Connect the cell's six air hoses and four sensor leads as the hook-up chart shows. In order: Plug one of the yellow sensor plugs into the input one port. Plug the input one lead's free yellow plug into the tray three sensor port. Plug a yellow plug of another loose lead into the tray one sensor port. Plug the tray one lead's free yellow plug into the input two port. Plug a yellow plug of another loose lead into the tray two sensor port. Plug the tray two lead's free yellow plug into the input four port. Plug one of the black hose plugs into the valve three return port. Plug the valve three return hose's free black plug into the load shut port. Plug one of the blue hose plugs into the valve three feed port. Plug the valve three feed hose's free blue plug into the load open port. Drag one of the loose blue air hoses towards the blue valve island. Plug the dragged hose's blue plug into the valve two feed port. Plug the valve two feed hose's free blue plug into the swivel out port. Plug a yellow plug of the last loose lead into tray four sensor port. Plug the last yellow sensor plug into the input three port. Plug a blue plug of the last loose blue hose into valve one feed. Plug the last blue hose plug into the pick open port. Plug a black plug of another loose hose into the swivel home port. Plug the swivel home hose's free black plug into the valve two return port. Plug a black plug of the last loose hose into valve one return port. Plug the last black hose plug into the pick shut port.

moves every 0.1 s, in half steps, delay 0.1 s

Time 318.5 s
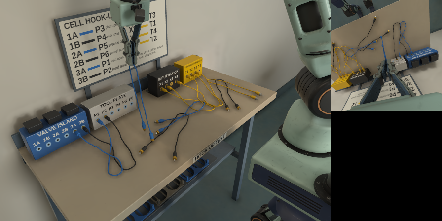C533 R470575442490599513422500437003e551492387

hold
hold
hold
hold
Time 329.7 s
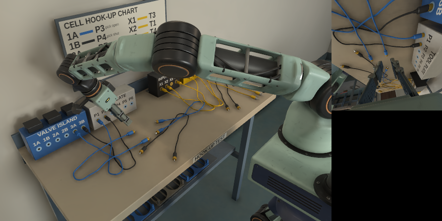C533 R457633441537586535431500572028e504546374

R500516502
R500506500500500500500
hold
hold
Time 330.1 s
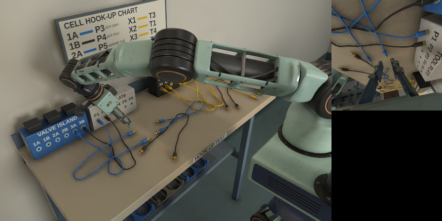C533 R458636443539585535433500574028e503549375

R498514500500498500497
R498530500
R498544500500496500500
R498546500
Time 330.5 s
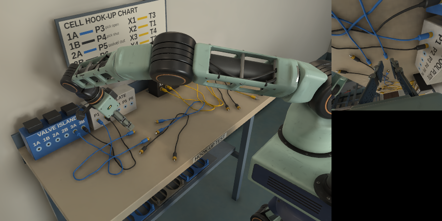C533 R458641443538585535432500573025e502551375

R498540500
R500532500
R500518500
hold
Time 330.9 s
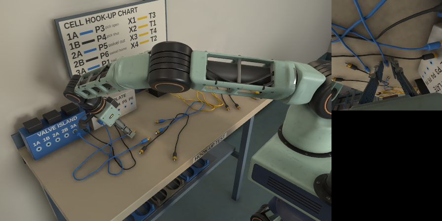C533 R457648443538585536431500573025e501556376

R500504500500500502475
hold
hold
hold
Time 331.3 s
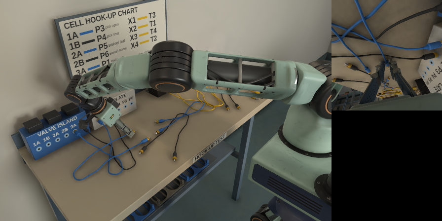C533 R458649443537586536431500573013e501555375

hold
hold
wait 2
R500482500
R498460500500496500500
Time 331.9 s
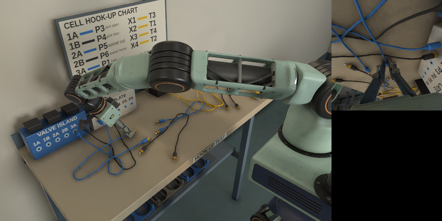C533 R458649443537586536431500573012e501556376

R490432492500484500500
R482418484500470498500
R470418474500452498500
R460424466500438500500e534432438
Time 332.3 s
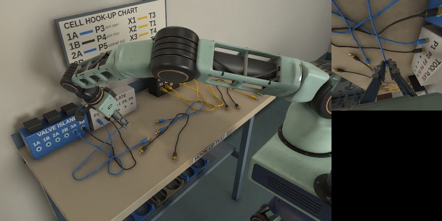C533 R455636441533586540423500564012e504546371

R450434458502434500500e538436442
R442444452502432500500e538440456
R436460452500434500500
R430472450500434500500
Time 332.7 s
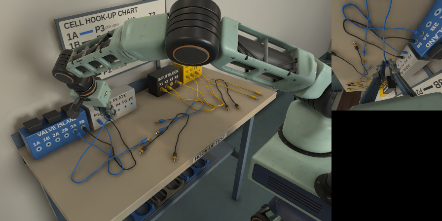C533 R445621432510586551402500520012e512532360

R424492452500434500500
R422512454500432502500
R422530462500432502500
R426542466498436502500
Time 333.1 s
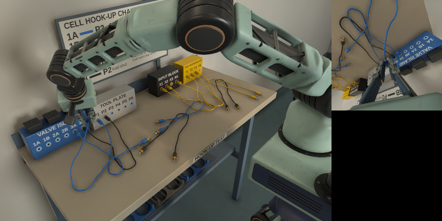C533 R428619422484585550405501469012e515526359

R426554476498444502500
R428560486498456502500
R442560498498476500500
R456556510
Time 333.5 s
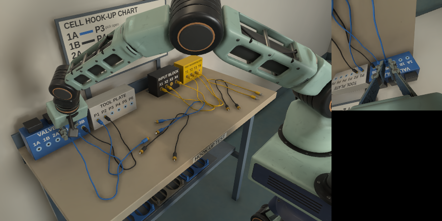C533 R412630416466586539426501433012e511530366

R472544514500498502500
R484532514
R494516510
hold
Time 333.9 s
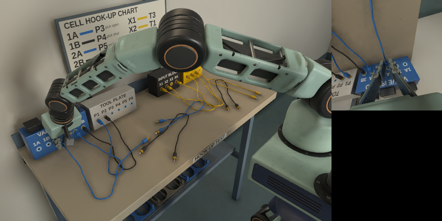C533 R405639418464586537429501430012e506540371

hold
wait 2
R500500500
hold
R498502504502500502500
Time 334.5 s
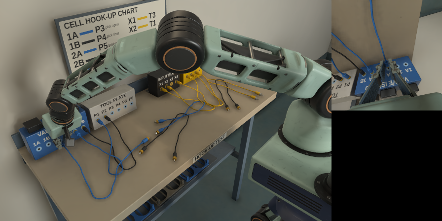C533 R405640419464586537429500430012e506540371

R496504508504500504500
R494504510504500504500
R492500508
R492498508
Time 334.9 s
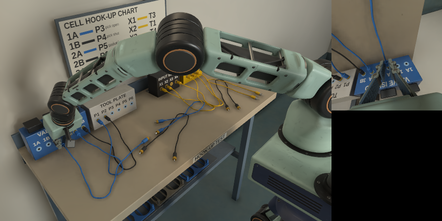C533 R404641420462584539429500430012e505541370

R494500508
R492500510
R490500512
R488500514
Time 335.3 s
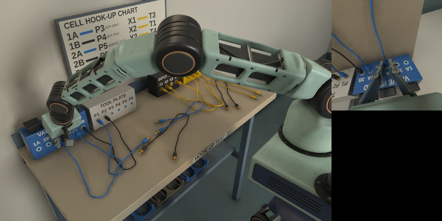C533 R403640421462584539429500430012e505543372

R488500516
R486502518
R484502520
R482502520
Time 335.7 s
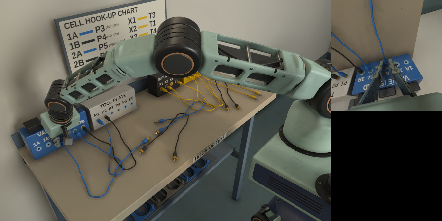C533 R402640422463585538429501430012e504544373

R480500522
R484498518502500504500
R482496520
hold
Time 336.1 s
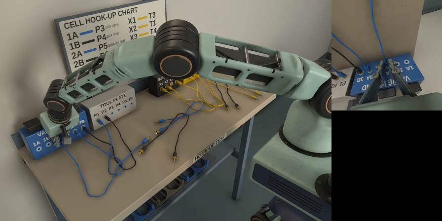C533 R402641423464585538428501430012e504546375

R480496522
R478496524
R498504502500500500500
hold
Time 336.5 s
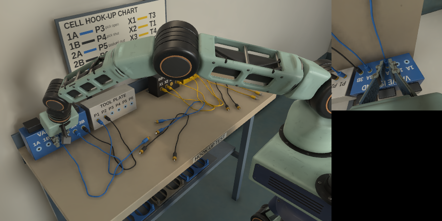C533 R401641423464586538428501430013e503546375

hold
hold
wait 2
R500504500
R502504498
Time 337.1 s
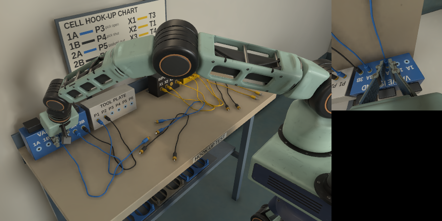C533 R401641423464585538428501430012e504545375

hold
hold
hold
R502504498498500498512
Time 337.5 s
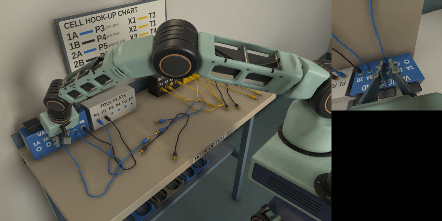C533 R401641423464585538428501430012e504545374

hold
R500500500500500500500
hold
R502488498
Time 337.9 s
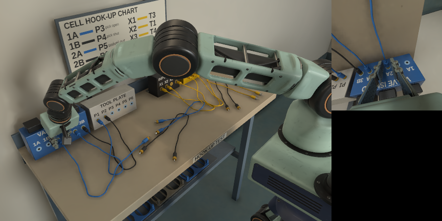C533 R402642423464586537428501430025e504545375

R506470494
R526452492500504500500
R556442494500512498500
R584450500496530496503
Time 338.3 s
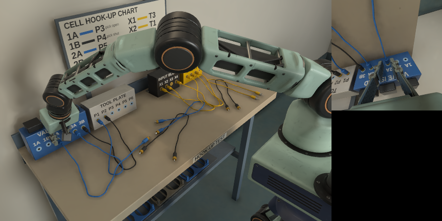C533 R404636422464585538428500431025e506539373

R598468508494552494500
R604488514492566494500
R604498516492568494500
R604500520492570494500
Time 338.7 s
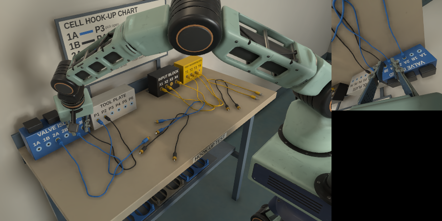C533 R424628423480588543409500459028e512529365

R606502520490572496500
R602504518490570498500
R604504516492570498500
R600504516492568498500
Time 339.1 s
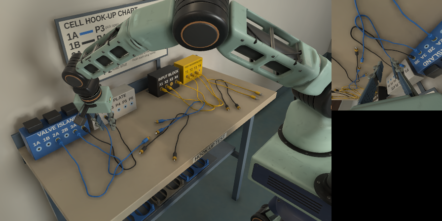C533 R447628427504591541401500510028e515526363

R592508514492564500500
R582514514494554502500
R572522512496542502500
R550526508496526500500
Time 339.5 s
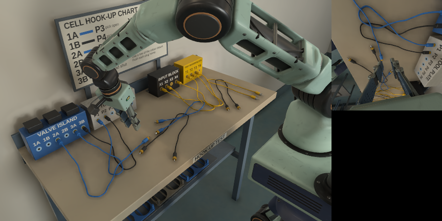C533 R467630430520593530416500554028e516522364

R526530504498514498500
R508526500
hold
R500502500
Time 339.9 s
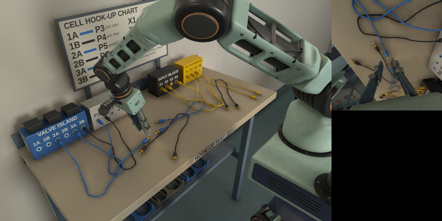C533 R474636431523594525424501565028e515523365

hold
hold
R500514504492498508500
R498530506484494516500
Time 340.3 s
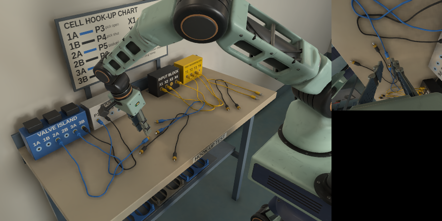C533 R474637431522594525424501564028e515524365

R498538508478492520500
R498542504476492520500
R498538504484494514500
R500530502
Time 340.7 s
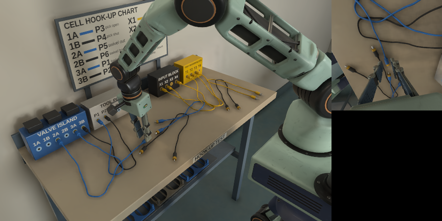C533 R474645433509599511420500560028e517520377

R500516498
hold
hold
R500500500500500500472
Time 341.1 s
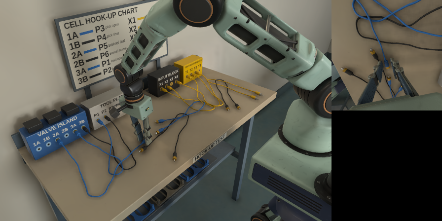C533 R474648433507599510420500560028e516520380

hold
hold
hold
hold
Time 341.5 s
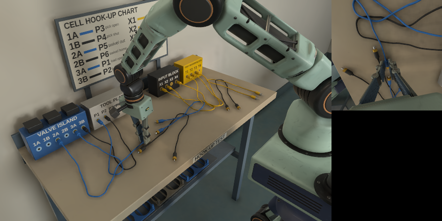C533 R474648433507599510420500560013e516520380

hold
hold
hold
hold
R500480500
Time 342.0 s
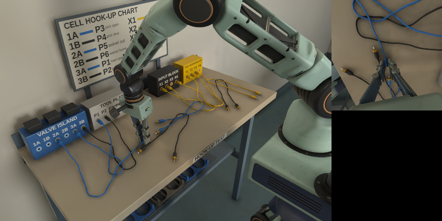C533 R474648433507599510420500560013e516520380

R500458502500498500500
R498436506500482500500
R494424516500464500500e532460500
R492424528500448500500
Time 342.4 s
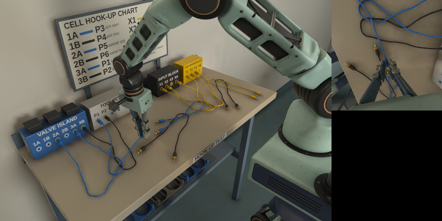C533 R474640433506599510416500555013e520515379

R488432538500436500500
R484442550500432500500
R482452558500432500500
R478468568500430500500
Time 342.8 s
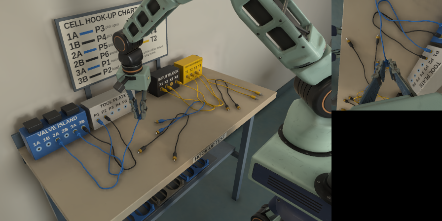C533 R472625441501599512401500513013e527508385

R478488572500432500500
R476514572500432500500
R478532570500432502500
R476546564500440502500
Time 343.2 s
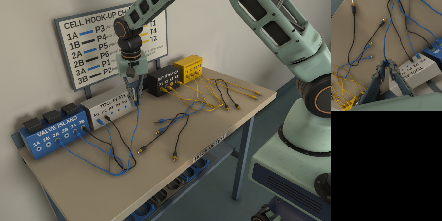C533 R467622457496599511408501461013e528510399

R474554560502448502500
R474556548502470502500
R476552536
R480542524
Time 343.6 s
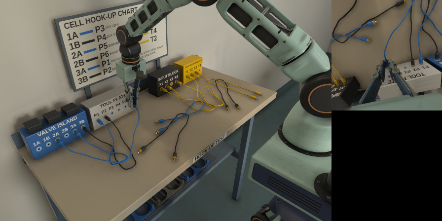C533 R461633469492599508428500431013e524520413

R486530516
R492514508
hold
hold
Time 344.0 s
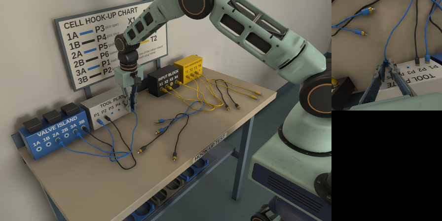C533 R458640473492599509428500430013e521527416

hold
hold
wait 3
R496502504
R494504506
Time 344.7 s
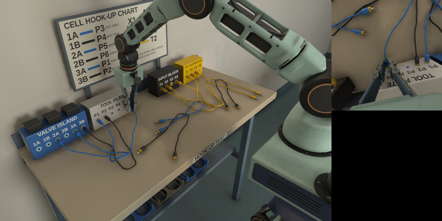C533 R458640473492599509428500430013e521527416

R494504508
R494502508
R492500508
R492500508
